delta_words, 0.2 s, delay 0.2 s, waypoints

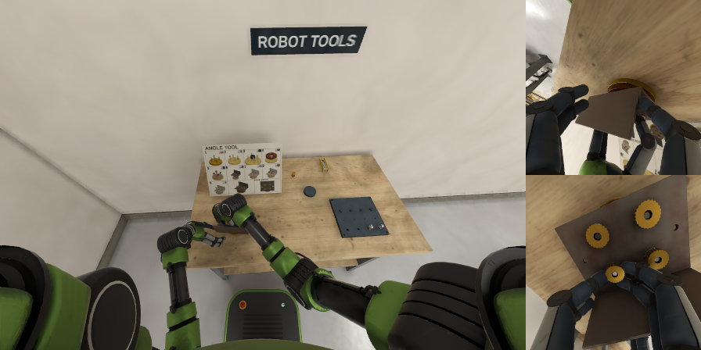R -174 817 346, 0 100 0, 94 0 -34, 13, tips 0 -16 144, 12 19 146, -12 11 145. L -207 800 286, 61 77 17, -58 29 76, 70, tips 0 45 146, 12 -42 146, -12 -42 146. Base. Head 0 52. Camera 887, 0 78 62, 100 0 0

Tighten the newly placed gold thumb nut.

R right 2 up 1 away 4 ccw 9 open 7t500496500i500504500m500504500 L right 2 tipleft 1 close 1t500498500i500500500m500500500 B500500500 E496499
